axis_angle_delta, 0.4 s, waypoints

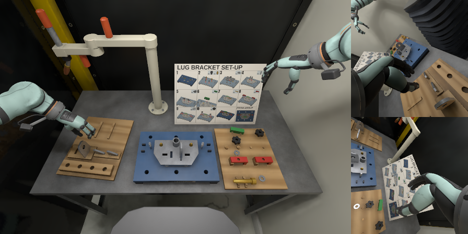R 481 -315 353, -1 0 -100, 76 65 -1, 60, tips 13 3 104, 18 76 105, 3 76 105. L 408 340 174, 0 0 -100, 9 100 0, 24, tips 12 -21 105, 20 -57 105, 6 -58 105. Base. Head 0 50. Camera 83 0 690, 62 0 -78, 0 -100 0

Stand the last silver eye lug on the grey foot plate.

right position: 0.0 -0.1 0.0; rotation: -0.05 -0.22 -0.97 0.9; gripper: 6.0; thumb: 0.0 0.0 0.0; index: 0.0 0.0 0.0; middle: 0.0 0.0 0.0
left position: 0.4 5.6 -4.1; rotation: 0.69 0.08 -0.71 0.7; gripper: 2.4; thumb: 0.0 0.0 0.0; index: 0.0 0.1 0.0; middle: 0.0 0.0 0.0
base: 0.0 0.0 0.0
